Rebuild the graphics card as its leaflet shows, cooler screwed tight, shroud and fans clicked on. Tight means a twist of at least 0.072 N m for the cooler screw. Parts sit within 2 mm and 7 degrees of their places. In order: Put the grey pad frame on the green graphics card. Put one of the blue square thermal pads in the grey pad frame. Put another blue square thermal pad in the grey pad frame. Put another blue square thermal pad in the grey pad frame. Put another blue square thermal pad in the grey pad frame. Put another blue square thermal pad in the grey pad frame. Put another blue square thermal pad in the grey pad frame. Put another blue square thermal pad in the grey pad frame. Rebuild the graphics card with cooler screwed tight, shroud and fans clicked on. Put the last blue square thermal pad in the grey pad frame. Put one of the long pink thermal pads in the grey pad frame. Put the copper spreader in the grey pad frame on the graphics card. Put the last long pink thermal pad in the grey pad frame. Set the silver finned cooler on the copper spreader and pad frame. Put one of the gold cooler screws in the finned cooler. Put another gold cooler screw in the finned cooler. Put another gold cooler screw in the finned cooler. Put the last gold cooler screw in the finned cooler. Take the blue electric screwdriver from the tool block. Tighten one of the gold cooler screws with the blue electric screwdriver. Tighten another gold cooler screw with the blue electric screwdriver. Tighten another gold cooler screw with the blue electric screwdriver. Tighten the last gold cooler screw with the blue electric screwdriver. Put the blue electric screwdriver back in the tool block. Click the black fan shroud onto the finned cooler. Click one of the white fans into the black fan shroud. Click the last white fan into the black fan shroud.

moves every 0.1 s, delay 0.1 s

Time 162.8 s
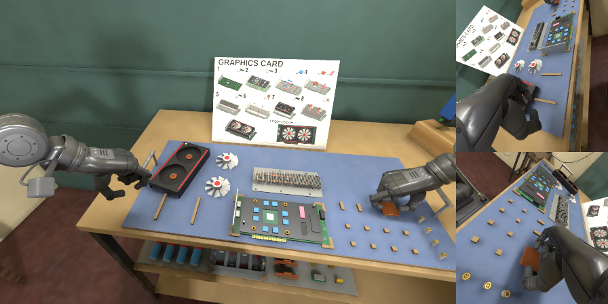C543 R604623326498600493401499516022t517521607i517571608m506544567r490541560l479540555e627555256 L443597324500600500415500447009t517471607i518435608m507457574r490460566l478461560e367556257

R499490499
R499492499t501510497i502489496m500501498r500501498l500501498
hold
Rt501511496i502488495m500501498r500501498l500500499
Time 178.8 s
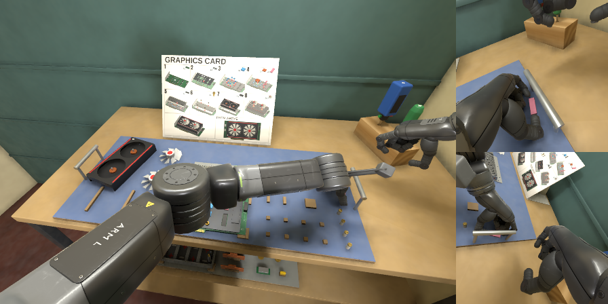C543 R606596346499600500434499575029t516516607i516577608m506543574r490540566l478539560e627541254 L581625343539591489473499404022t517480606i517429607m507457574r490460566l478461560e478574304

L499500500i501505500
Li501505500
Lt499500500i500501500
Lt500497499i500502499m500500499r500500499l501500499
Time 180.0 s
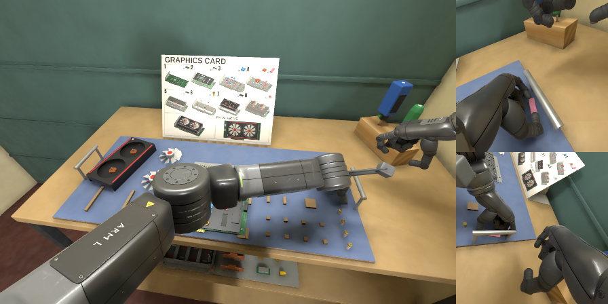C543 R606596346499600500434499575029t516516607i516577608m506543574r490540566l478539560e627541254 L581625343539591489473499404017t518477607i517432608m507457567r490460559l479461554e478574304

L499490499t499498499i501504498r500499498l500499499
R498498499 L498492499t499499499m500499499r500499499
Lm500499501r500499501l500499500
Ll500499501
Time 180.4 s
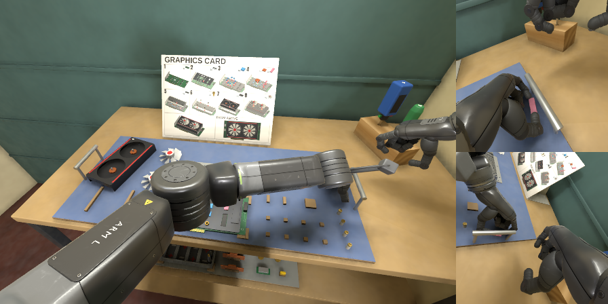C543 R606596346499600500434499575029t516516607i516577608m506543574r490540566l478539560e627541254 L581623343539591489473500404018t517477607i517432608m507456565r490459558l479460553e478573304

Lm500500502
hold
L499497499501500501500
L497494498501500502500
L492493498502500506500
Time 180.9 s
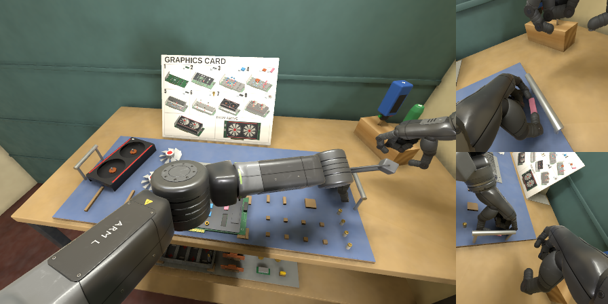C543 R606596346499600500434499575029t516516607i516577608m506543574r490540566l478539560e627541254 L581622343538592490473500404018t517477607i517432608m507456567r490458559l478459554e478573304

L486494498503500511500e502486502
L480496497504500516500
L475497497505500520500
L474498497506500521500r500500501l500500501
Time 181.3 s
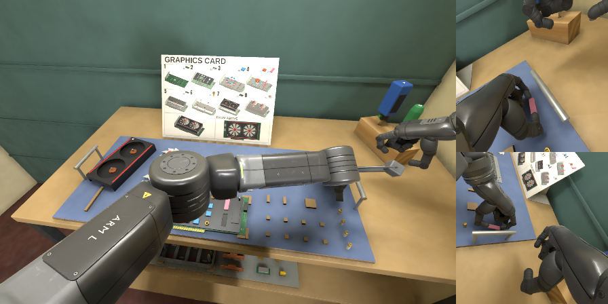C543 R606596346499600500434499575029t516516607i516577608m506543574r490540566l478539560e627541254 L573621343519598494474500404018t517477607i517432608m507456567r490458559l478459554e478567305

L477499497505500519500t499498499
L484501497504500513500i500505498r499500500l501500500e507498497
L492503498502500507500m500500499r500500499e505506496
L497505498i500504499e504509496
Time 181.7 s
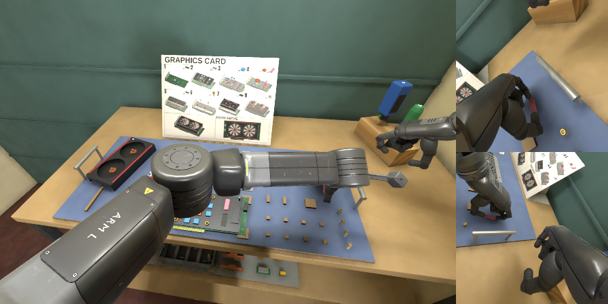C543 R606596346499600500434499575029t516516607i516577608m506543574r490540566l478539560e627541254 L566622342500600500474500404018t517477607i517432608m507456567r490458560l479459554e480566305

L499505499i501504499m499500500
L499505499m500500501
L499505499t499499499r500500501
L499503500t500499499i500502499
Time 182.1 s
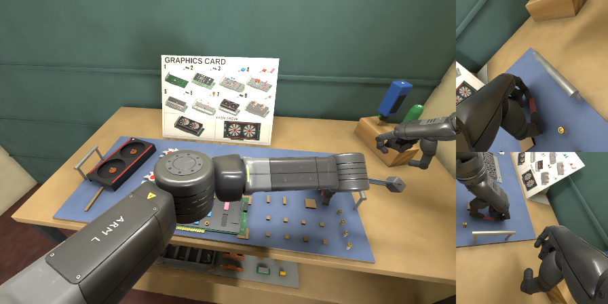C543 R606597346499600500434499575029t516516607i516577608m506543574r490540566l478539560e627541254 L566625342499600500474500404017t517477607i517432608m506456567r490458559l479459554e480568304

Lt501500500i499500500m500500499r500500499
Lt500501500i500499500r500500499
L499499499t500502500i500498500
Lt500503500i500497500
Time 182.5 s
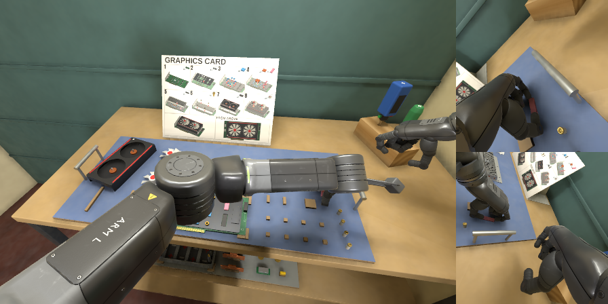C543 R606597346499600500434499575029t516516607i516577608m506543574r490540566l478539560e627541254 L566625342500600500474500404020t517478607i517430608m506456566r490458559l479459554e481568304

Lt499504500i499495500m500500501r500500501l500500501
Li499495500m500500504r500502503l500501502
Lm500500506r500501505l500501504
Lm500500506r500501505l500501504
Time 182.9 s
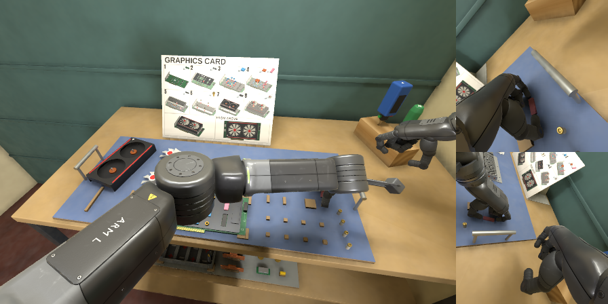C543 R606597346499600500434499575029t516516607i516577608m506543574r490540566l478539560e627541254 L566625342500600500474500404025t516482607i516425608m506456570r491460562l479460556e481568304

Lr500500502
L499497500i500500499r500500502l500500502
L499494499m500500501
L499490499
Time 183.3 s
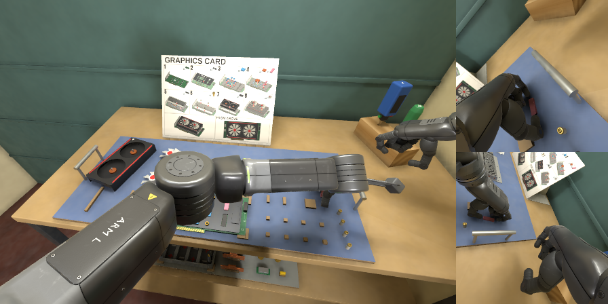C543 R606597346499600500434499575029t516516607i516577608m506543574r490540566l478539560e627541254 L566624342500600500474500404026t516482607i516425607m506456574r490460565l479461559e481568304

L499487499
L499488499
L499493499
hold
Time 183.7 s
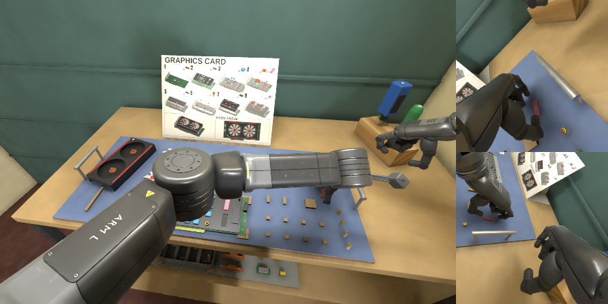C543 R606597346499600500434499575029t516516607i516577608m506543574r490540566l478539560e627541254 L566621342500600500474500404026t516482607i516425607m506456574r490460566l479461559e480566305

hold
hold
L499495499
L499490499
L497480499
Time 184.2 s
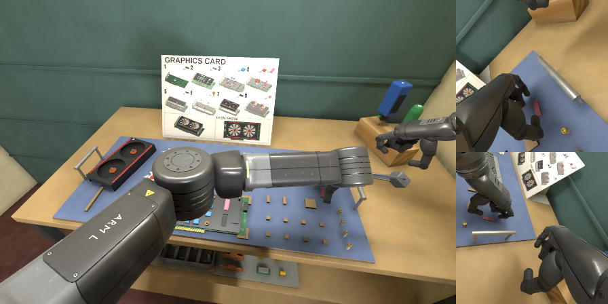C543 R606597346499600500434499575029t516516607i516577608m506543574r490540566l478539560e627541254 L566618342500600500474500403026t516482607i516425607m506456574r490460566l479461559e480565305

R498498499t500502500i500497500 L494471498
R492495498500498500500t501508500i501492500 L487462497
R484492498500496500500t502512500i502488500 L479456496e480477511
R472493497499493501500t501507500i500497500 L465456495e467476515
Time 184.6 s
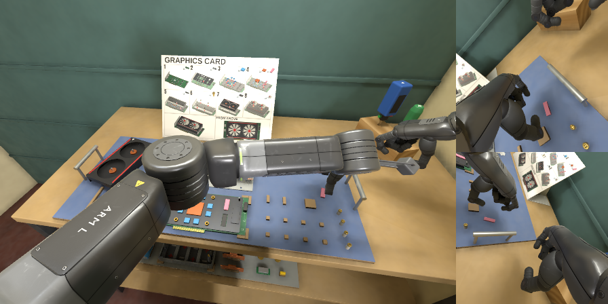C543 R603595346498600500432499573018t517523607i517570608m506543574r490540566l478539560e626540254 L562606341500600500474500404026t516482607i516425607m506456574r490460566l479461559e475559308

R462497496499490501500t500501499i500499499m500500499r500500499l501501499 L454461494e457475516
R452502494499487501500t499494500i500498500m500500501r501500500l501500500 L445472493e449481514
R446506494499486501500t500500499i500495500r501500500 L441480492e445488510
R446512493498486501500t501503500m500500501r500500501 L439489492e443496507
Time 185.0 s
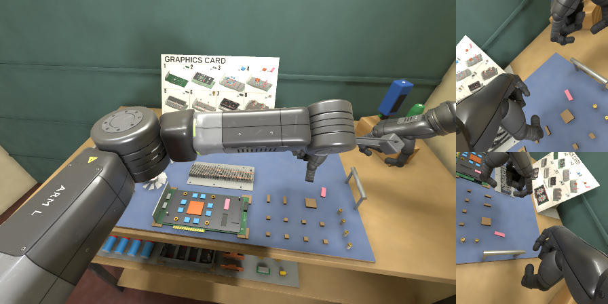C543 R584597344497600498419499559015t517524606i517565608m506543574r491540566l479539560e624540258 L540593339500600501474501404026t516482607i516425607m506456574r490460566l479461559e455551314

R449520494498485501500i500498500 L439495492e443500503
R456531495498485501500t501504500 L438499491e441502499
R463537496499486502500t500501499i501497499r500500499l500500499 L437499491e440502494
R475541496499489501500t500505498i501493497m500500497r500500497l500500498 L436500491e438503490
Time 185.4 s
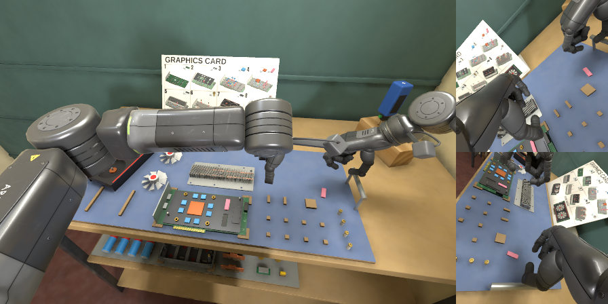C543 R568610342496600494409499542010t518528606i518563607m506543574r490540566l479539560e620544266 L516592335500600501474501404026t516482607i516425607m506456574r490460566l479461559e432551313

R486538497499493501500t500501500i500499500m500501500r500500499l500501500 L436500491e438503485
R494530498t500503499i500498499m500500499l500500499 L437500491e440503480
R498520499t500499501i499504502m500500502r500500502l500500501 L438500491e440502474
R499510499r500500501 L438500490e440502468
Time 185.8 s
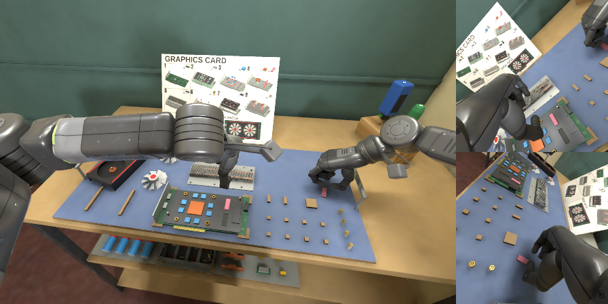C543 R566621341496600493408499539007t517530606i518562607m507543574r490540566l479539559e618551269 L491592332500600501474501404026t516482607i516425607m506456574r490460566l479461559e408552305

Rt500499501 L439500490e442502463
Ri500501500 L438500491e444502457
R500499499 L437500491e445501450
L439499491
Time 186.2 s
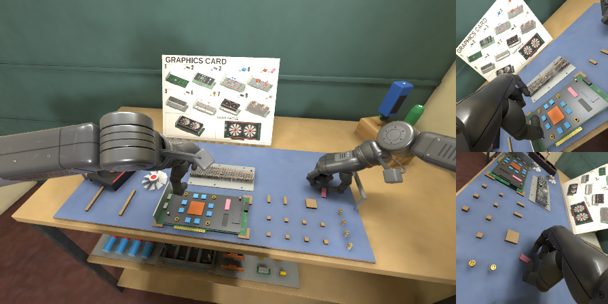C543 R566621341496600493408499539009t517530606i518564608m507543575r490540566l479539560e618551270 L470593329500600500474500404026t516482607i516425607m506456574r490460566l479461559e385553289

L440499491
L443500492
L448501493
L462506494
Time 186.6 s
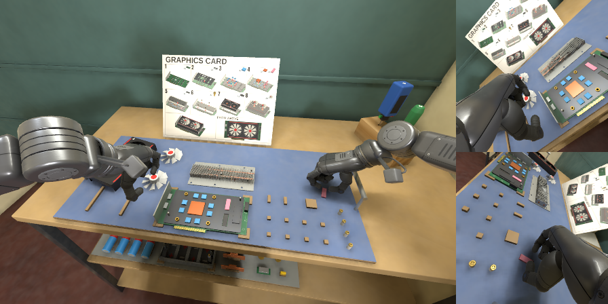C543 R566621341496600494408499539009t517530606i518564608m507543575r490540566l479539560e618551270 L445593326500600500474500404026t516482607i516425607m506456574r490460566l479461559e370553266

L477511496
L490509498
hold
hold
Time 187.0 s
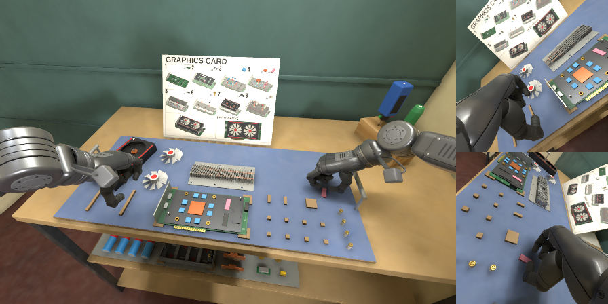C543 R566621342496600493408499539009t517530606i518564608m507543575r490540566l479539560e618551270 L441596325500600500474500404026t516482607i516425607m506456574r490460566l479461559e367553258

L500499499
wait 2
L501499499
R501499499 L502499499
R502499499
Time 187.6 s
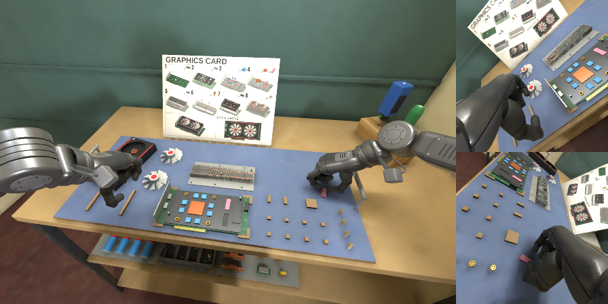C543 R566621342496600493408499539009t517530606i518564608m507543575r490540566l479539560e618551270 L441596325500600500474500404026t516482607i516425607m506456574r490460566l479461559e367553259

hold
L501499499
hold
hold
R500505499500498500500
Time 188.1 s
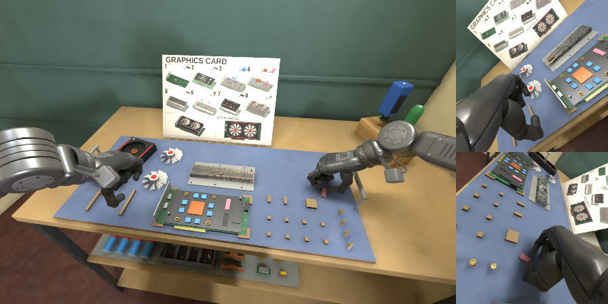C543 R566621341496600493408499539009t517530606i518564608m507543575r490540566l479539560e618551270 L442596325500600500474500404026t516482607i516425607m506456574r490460566l479461559e367553259

R499510498
R499510498500498500500
R500507499
R501504499
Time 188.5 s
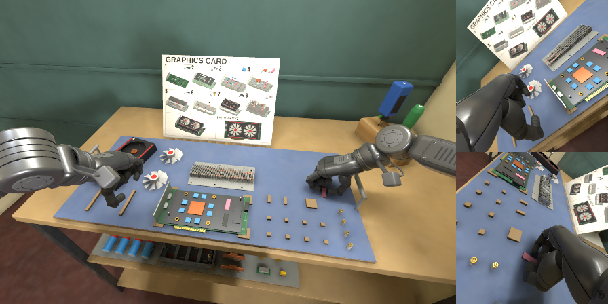C543 R566625341496600493407499536009t517530606i518564608m507543575r490540566l479539560e617553271 L442596325500600500474500404026t516482607i516425607m506456574r490460566l479461559e367553259

R500502499
R500500499
hold
Rt500503500i500498500
Rt500505500i500495500
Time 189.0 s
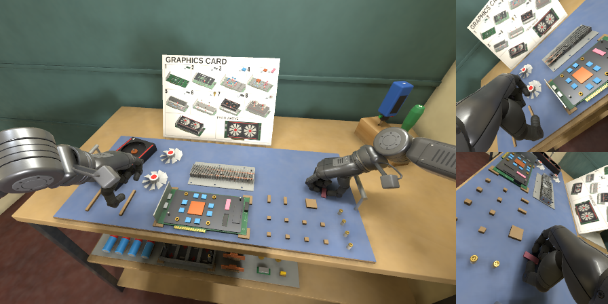C543 R566626341496600493407499536008t518530606i518564608m507543575r490540566l479539560e617554271 L442596325500600500474500404026t516482607i516425607m506456574r490460566l479461559e367553259

hold
Ri501495500
Ri501495500
Rt500501500
